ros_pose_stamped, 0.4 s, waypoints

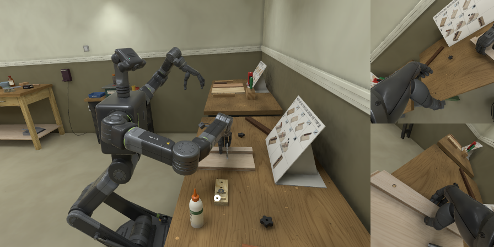R 484 6 894, -1 1 -100, 12 99 1, 38, tips 15 18 124, 21 71 125, 4 71 125, -12 71 122, -28 68 109. L 356 306 1162, 0 0 -100, -100 0 0, 85, tips 15 3 125, 21 -96 126, 4 -97 125, -12 -96 122, -28 -97 106. Base. Camera 383 -1058 1466, -7 93 -37, 100 4 -7
right_pose: {position: {x: 0.4843, y: 0.0056, z: 0.8939}, orientation: {x: -0.061, y: -0.998, z: -0.006, w: 0.004}}
right_gripper: {position: 0.0385}
right_thumb: {thumb_x: 0.0146, thumb_y: 0.0177, thumb_z: 0.1244}
right_index: {index_x: 0.0209, index_y: 0.0712, index_z: 0.1254}
right_middle: {middle_x: 0.0040, middle_y: 0.0713, middle_z: 0.1252}
right_ring: {ring_x: -0.0121, ring_y: 0.0713, ring_z: 0.1218}
right_little: {little_x: -0.0276, little_y: 0.0675, little_z: 0.1094}
left_pose: {position: {x: 0.3556, y: 0.3060, z: 1.1622}, orientation: {x: 0.707, y: -0.707, z: 0.001, w: 0.002}}
left_gripper: {position: 0.0846}
left_thumb: {thumb_x: 0.0154, thumb_y: 0.0031, thumb_z: 0.1245}
left_index: {index_x: 0.0211, index_y: -0.0964, index_z: 0.1258}
left_middle: {middle_x: 0.0037, middle_y: -0.0965, middle_z: 0.1252}
left_ring: {ring_x: -0.0120, ring_y: -0.0964, ring_z: 0.1219}
left_little: {little_x: -0.0276, little_y: -0.0972, little_z: 0.1058}
base: {forward: 0.0000, left: 0.0000, turn_left: 0.000}

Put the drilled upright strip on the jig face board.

right_pose: {position: {x: 0.4845, y: 0.0043, z: 0.8907}, orientation: {x: -0.061, y: -0.998, z: -0.005, w: 0.006}}
right_gripper: {position: 0.0516}
right_thumb: {thumb_x: 0.0147, thumb_y: 0.0103, thumb_z: 0.1242}
right_index: {index_x: 0.0209, index_y: 0.0811, index_z: 0.1254}
right_middle: {middle_x: 0.0040, middle_y: 0.0812, middle_z: 0.1252}
right_ring: {ring_x: -0.0121, ring_y: 0.0811, ring_z: 0.1218}
right_little: {little_x: -0.0277, little_y: 0.0823, little_z: 0.1094}
left_pose: {position: {x: 0.3561, y: 0.3058, z: 1.1624}, orientation: {x: 0.707, y: -0.707, z: 0.001, w: 0.002}}
left_gripper: {position: 0.0841}
left_thumb: {thumb_x: 0.0154, thumb_y: 0.0030, thumb_z: 0.1245}
left_index: {index_x: 0.0210, index_y: -0.0965, index_z: 0.1258}
left_middle: {middle_x: 0.0037, middle_y: -0.0958, middle_z: 0.1255}
left_ring: {ring_x: -0.0120, ring_y: -0.0966, ring_z: 0.1218}
left_little: {little_x: -0.0277, little_y: -0.0972, little_z: 0.1056}
base: {forward: -0.0001, left: -0.0001, turn_left: 0.000}
